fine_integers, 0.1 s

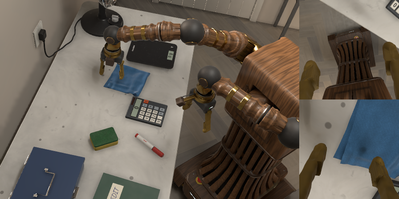R 515 -487 800, 0 0 -100, -69 73 0, 70. L 426 -62 920, 0 0 -100, 0 -100 0, 100. Camera 1096 444 1965, -42 -48 -77, -82 56 10
51503,-48690,80013,11631,-29177,33,7015,42570,-6184,91967,-31381,0,26,10000

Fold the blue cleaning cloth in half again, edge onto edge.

48209,-48368,81233,10729,-29506,21,7981,42575,-6181,91940,-31392,0,-6,10000
